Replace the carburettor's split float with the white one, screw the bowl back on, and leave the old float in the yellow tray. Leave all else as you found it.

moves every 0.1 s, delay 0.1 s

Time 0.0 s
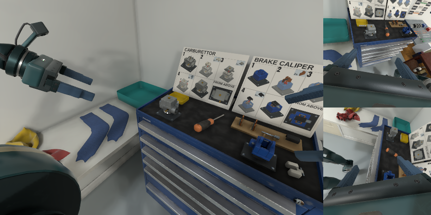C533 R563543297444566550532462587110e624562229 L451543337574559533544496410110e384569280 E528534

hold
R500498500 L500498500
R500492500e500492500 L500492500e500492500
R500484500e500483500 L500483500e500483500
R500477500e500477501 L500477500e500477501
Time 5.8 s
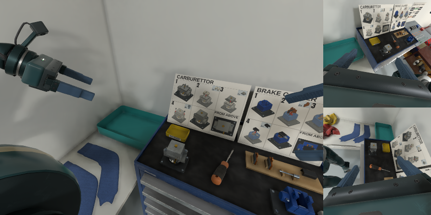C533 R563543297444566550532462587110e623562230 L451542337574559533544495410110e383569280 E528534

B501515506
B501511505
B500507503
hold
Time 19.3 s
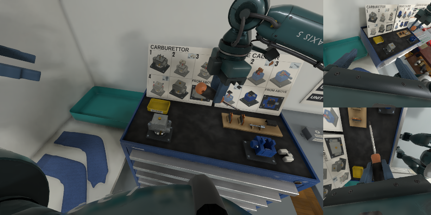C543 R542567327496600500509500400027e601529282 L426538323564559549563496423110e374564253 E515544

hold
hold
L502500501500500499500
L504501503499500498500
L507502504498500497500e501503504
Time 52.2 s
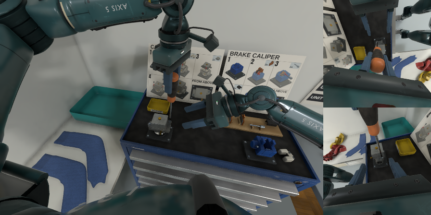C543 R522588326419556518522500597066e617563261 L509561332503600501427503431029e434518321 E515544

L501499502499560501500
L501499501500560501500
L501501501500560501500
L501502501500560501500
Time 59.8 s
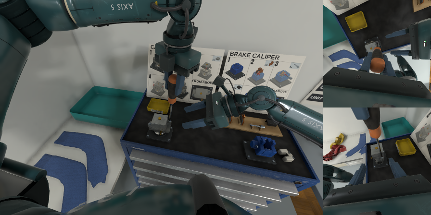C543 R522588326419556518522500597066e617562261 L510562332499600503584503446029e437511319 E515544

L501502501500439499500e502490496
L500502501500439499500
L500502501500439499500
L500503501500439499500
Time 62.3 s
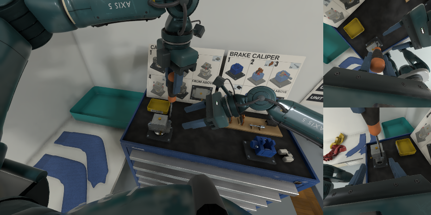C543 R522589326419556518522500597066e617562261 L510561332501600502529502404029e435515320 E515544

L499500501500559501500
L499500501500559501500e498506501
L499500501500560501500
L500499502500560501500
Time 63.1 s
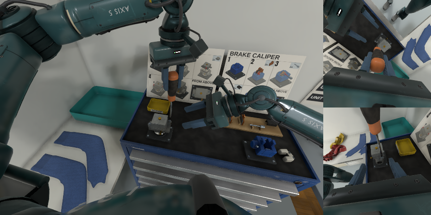C543 R522588326419556518522500597066e617562261 L509560333503600499400503491029e436522322 E515544

L501501501500560501500
L501502501500556501500
L501505500500535501500
L501506500500509500500
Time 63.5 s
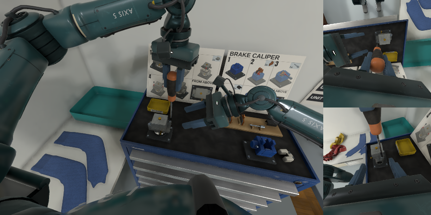C543 R522588326419556518522500597066e617562261 L510561333501600497426502567029e437524322 E515544

L500505499500478499500
L499505499500453499500
L499505499500441499500
L499505499499439499500
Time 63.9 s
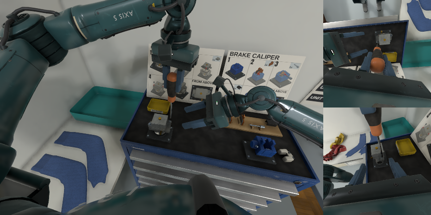C543 R522588326419556518522500597066e617562261 L510562333502600499405502532029e436523322 E515544

L499505498499439498500e494494498
L500505498499440498500e495494498
L500505498499439498500e496494498
L501505498499439498500
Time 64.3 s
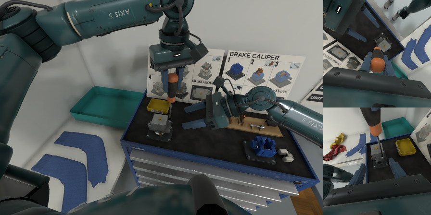C543 R522589326419556518522500597066e617562262 L509562333502600501415502447029e435520321 E515544

L502505498499439498500
L502505498500439498500
L503505498500439498500
L503505499500439497500e500493498
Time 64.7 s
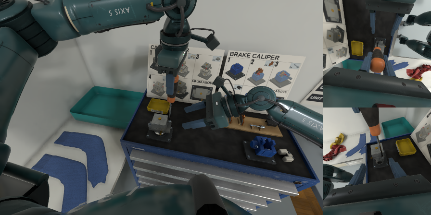C543 R522589326419556518522500597066e617562262 L509562332500600503488503401029e436517321 E515544

L503505499500439497500e500491497
L503506500500439497500
L503506501500439497500
L503506501500438497500
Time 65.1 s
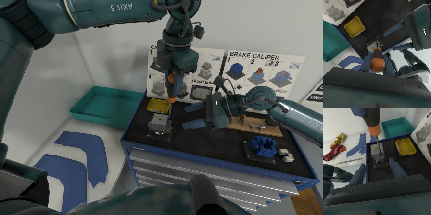C543 R522588326419556518522500597066e617562262 L510561332498600503570503428029e437512320 E515544

L503506502500439498500
L502506502501439498500e502492497
L502506502501439498500e500490496
L501506503501439498500
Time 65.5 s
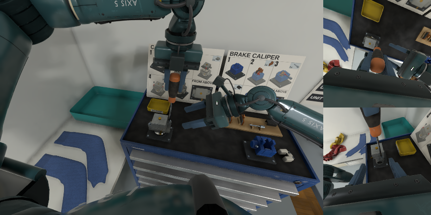C543 R522588326419556518522500597066e617562262 L511561332497600501600503509029e439508318 E515544

L501506503501439498500
L500506503501443498500
L500506502501463499500
L500506502
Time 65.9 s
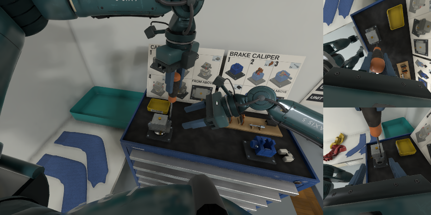C543 R522588326419556518522500597066e617562262 L511561333497600499561503579029e439505317 E515544

hold
hold
L500501502
L500497501500503499500
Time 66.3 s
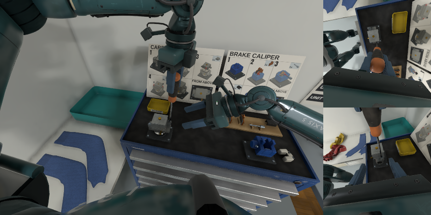C543 R522588326419556518522500597066e617562262 L511561333497600499557503582029e439505317 E515544

L500493500500523500500
L500491499500546501500
L501494498500557501500
L500498498499559501500
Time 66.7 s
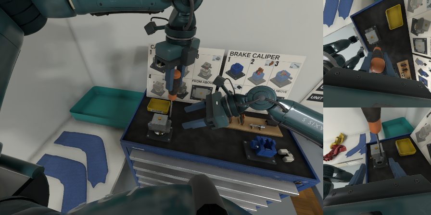C543 R522588326419556518522500597066e617562261 L511559333497600500587502549029e439507318 E515544

L500500499499560500500e497507503
L499500499500560500500
L499500499500560500500
L499500499500560501500
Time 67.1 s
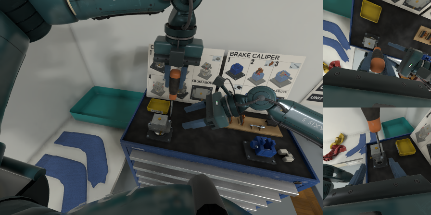C543 R522589326419556518522500597066e617562261 L511559332499600502593502463029e437511319 E515544

L499500499500559501500
L499500499500560501500
L499500500499560501500
L498500501499560501500
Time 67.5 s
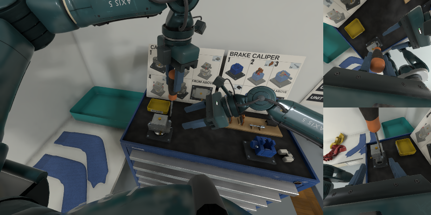C543 R522589326419556518522500597066e617562261 L510559332501600503529502404029e436516320 E515544

L498500501500560501500e497506501
L499499500500560501500
L499499500500560501500
L500500501499560501500
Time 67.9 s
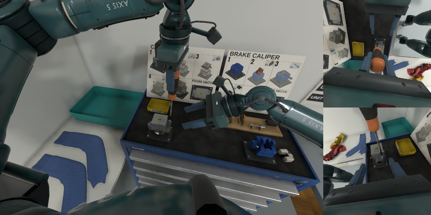C543 R522588326419556518522500597066e617562261 L509558332503600501444502417029e435519321 E515544

L500500502500560501500
L500500502500560501500
L500500502500560501500e501499500
L501500501500559501500e502493499
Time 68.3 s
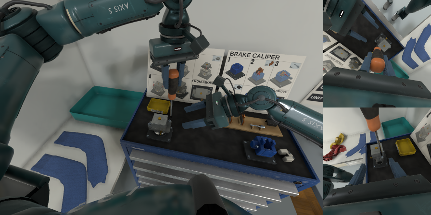C543 R522588326419556518522500597066e617562261 L509559333503600499400503492029e436521322 E515544

L501499501500560501500
L501500501500556501500
L501501501500535501500
L500500500500513501500
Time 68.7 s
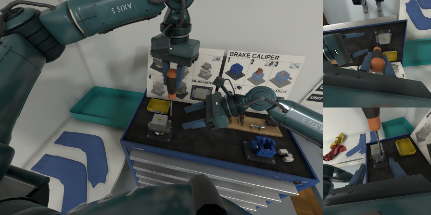C543 R522589326419556518522500597066e617562261 L510559333501600498426503567029e437522322 E515544

hold
hold
hold
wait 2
L500504499
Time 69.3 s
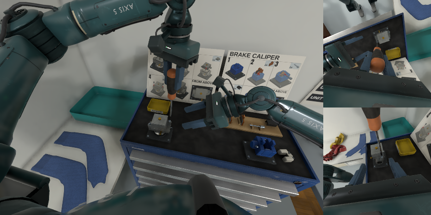C543 R522589326419556518522500597066e617562261 L510559333501600498429502571029e438522322 E515544

L500508498501500501500
L500510499
L500509500500496500500
L500506500500475500500e497498499
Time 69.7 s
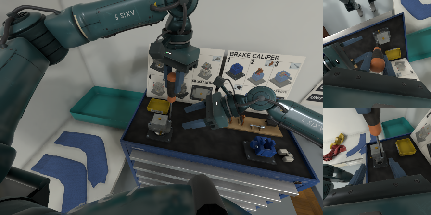C543 R522589326419556518522500597066e617562261 L510562333499600498428501569029e437523322 E515544

L500504500500453499500e496494498
L499504500500442499500
L499503500500441499500
L499503500500440499500
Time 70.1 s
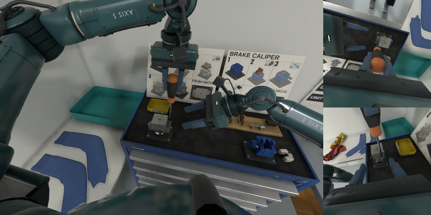C543 R522588326419556518522500597066e617562261 L509562333501600499400501499029e436521322 E515544

L499503500500439499500
L499503500500440499500e496491497
L499503499500440499500
L499503499500440499500
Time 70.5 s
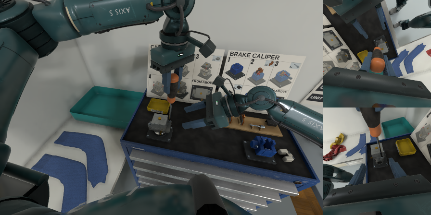C543 R522588326419556518522500597066e617562261 L509562333502600500438501422029e435517321 E515544

L499503499500440500500
L499503499499439500500
L500503499499439500500
L500503499499440500500e501490497
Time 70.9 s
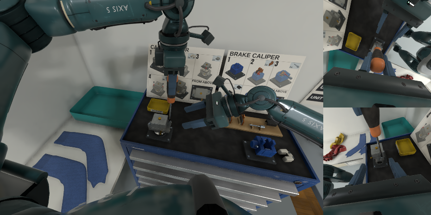C543 R522588326419556518522500597066e617562261 L509562332502600501522500402029e434514320 E515544

L500503498500440500500
L500503498500440500500
L500503499499439500500
L500503500499439499500e503489496
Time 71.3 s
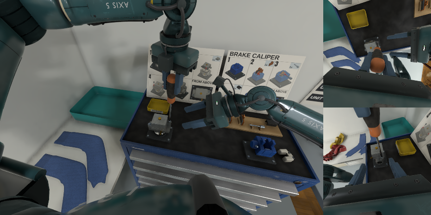C543 R522589326419556518522500597066e617562261 L509562332501600502590500456029e435510318 E515544

L500503499499440500500
L501503499499440500500
L501503500499440500500
L500503500499440499500
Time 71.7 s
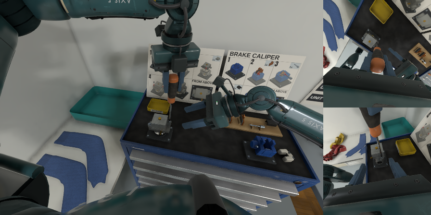C543 R522588326419556518522500597066e617562261 L510562332500600502591500542029e436505316 E515544

L500503500499444499500e503489495
L500503500499464500500
L500503500499486500500
hold
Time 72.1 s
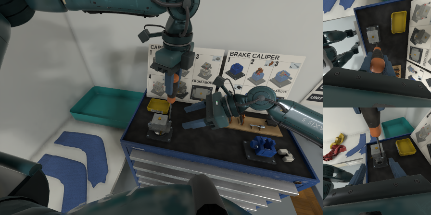C543 R522588326419556518522500597066e617562261 L510562332499600501556500583029e437502315 E515544

hold
L500499499
L500495499499504500500
L500492499499525501500
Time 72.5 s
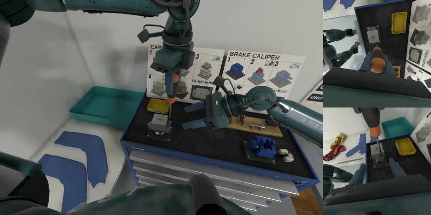C543 R522589326419556518522500597066e617562261 L510561332499600501558500581029e437501314 E515544

L500492499499547501500
L500492499500558501500
L500491500500559500500
L499487500500559500500
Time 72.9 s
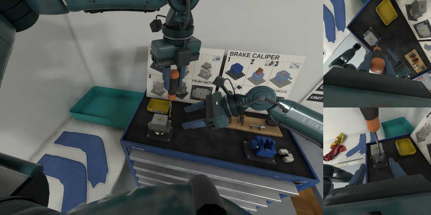C543 R522588326419556518522500597066e617562261 L510558332500600501599500517029e436505316 E515544

L498484500500559500500e497503501
L493487499500560501500e493503500
L488491499500560501500
L484496499500560501500
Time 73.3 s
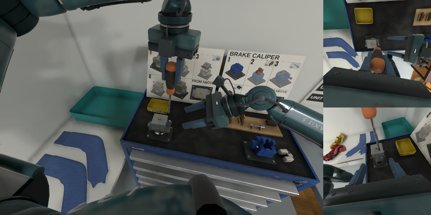C543 R522588326419556518522500597066e617562261 L507552332501600501576500435029e433507317 E515544

L481499498499560501500
L481500498499560501500
L482500498499560501500e483510499
L482500498500560501500
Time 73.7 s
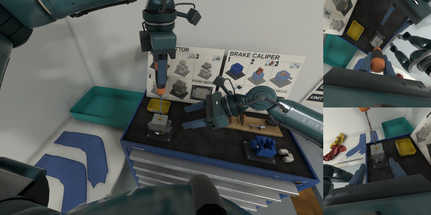C543 R522588326419556518522500597066e617562261 L499552331502600500496500400029e426513317 E515544

L483500498500560501500
L483501499499560501500
L485503499499560501500e486503496
L490507499499560500500e490500496
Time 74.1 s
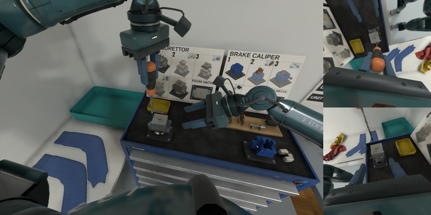C543 R522588326419556518522500597066e617562261 L491553330501600499420500440029e420517316 E515544

L496510499500560501500e495506500
L499512500500559501500e501513504
L501512500500560501500e502512504
L502510500500560501500e501506502
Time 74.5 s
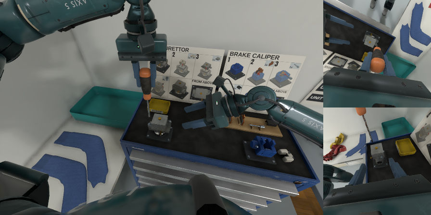C543 R522589326419556518522500597066e617562261 L490558330500600498403501524029e419521317 E515544

L501506500500556501500e501499500
L500503500499535500500e499497499
L500501500500513500500
L500500500500502500500
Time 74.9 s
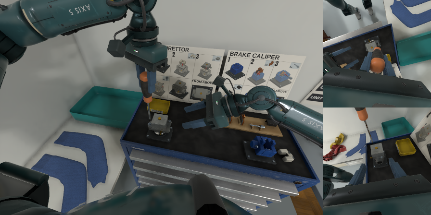C543 R522588326419556518522500597066e617562261 L491560330500600499429501571029e419520317 E515544

hold
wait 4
L500503500
L500507499501501500500
L499510499
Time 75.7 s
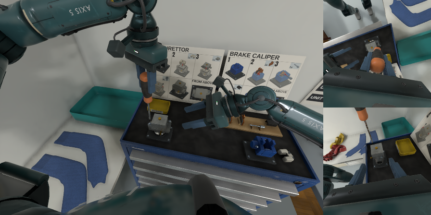C543 R522589326419556518522500597066e617562261 L491561330500600499429501571029e419521317 E515544

L499509500500496500500
L499506500500475500500
L500503500500453500500
L499503500500442499500
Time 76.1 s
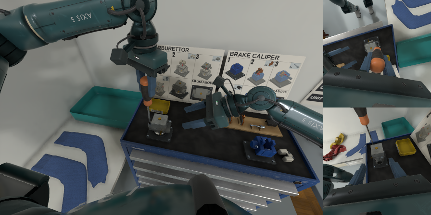C543 R522589326419556518522500597066e617562262 L491563330500600499414500552029e418521317 E515544

L499503500500440499500e497494497
L499502500500440499500
L499503500500440499500
L499503500500439499500e497491496
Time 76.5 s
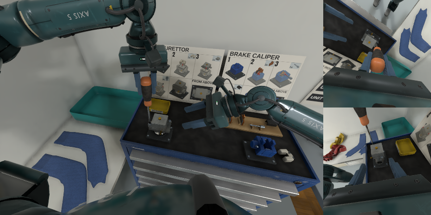C543 R522588326419556518522500597066e617562261 L490563330501600499406500467029e417519316 E515544

L499503499500439499500
L499503499500440499500
L499503499500440499500
L500503499500440499500e499492497
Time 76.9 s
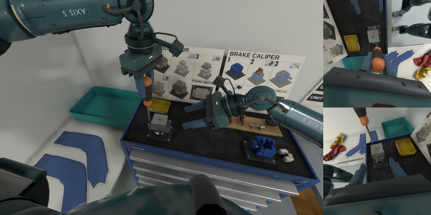C543 R522588326419556518522500597066e617562261 L490563330502600500467501406029e416515314 E515544

L500503499500440499500
L500503499500440499500
L500503499499439499500e501491497
L500503499499439499500
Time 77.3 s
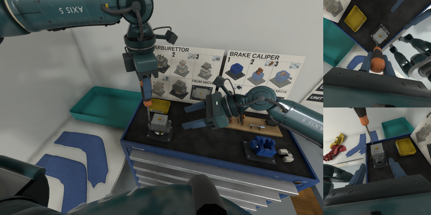C543 R522589326419556518522500597066e617562261 L490563330502600502552501415029e416511313 E515544

L501503499500440500500
L501503499500440500500e504490497
L500503500499440499500
L500503500499440499500
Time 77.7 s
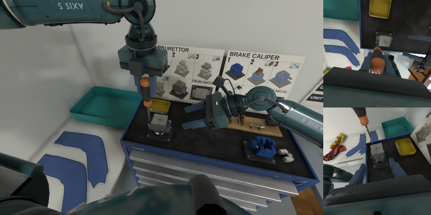C543 R522589326419556518522500597066e617562261 L490563329500600502599500487029e417507311 E515544

L500503500500439500500e505489497
L500503500500439500500
L500503501499444500500
L500503501499464500500e504492497
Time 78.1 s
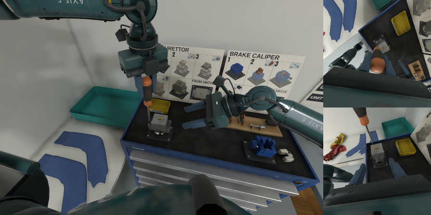C543 R522588326419556518522500597066e617562262 L491563330500600502573499569029e418503310 E515544

hold
hold
hold
L500498500
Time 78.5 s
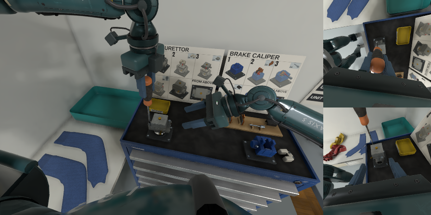C543 R522588326419556518522500597066e617562261 L491563330499600501557499582029e419501309 E515544

L500495500500504501500
L500494500500525501500
L500497499500547501500
L500499500499557500500
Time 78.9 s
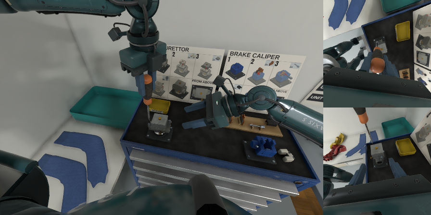C543 R522588326419556518522500597066e617562261 L491561330499600502582500557029e419503310 E515544

L500500500499559501500e496510504
L499500500500560501500
L499499499500560501500
L499500500499560500500
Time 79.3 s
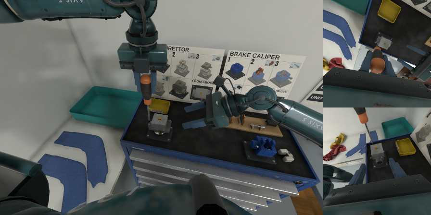C543 R522588326419556518522500597066e617562261 L490561329500600502596500473029e417508312 E515544

L499500501499559500500e497509503
L500500501500560501500
L500500500500560501500
L500500500499560501500
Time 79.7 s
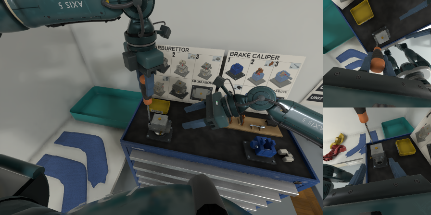C543 R522589326419556518522500597066e617562261 L490561330501600501539501408029e416512313 E515544

L500500501499559500500e500507502
L500500502500560500500
L500499501500560501500
L500499501500560501500
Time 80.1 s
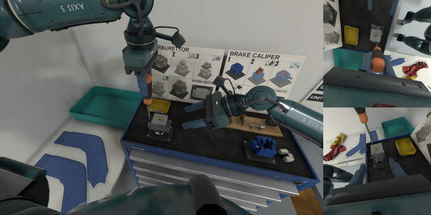C543 R522588326419556518522500597066e617562261 L490561330501600500454500411029e417516315 E515544

L501500501500560501500e503506503
L501500501499560501500
L501500500499560501500
L502500500500560501500e503505503
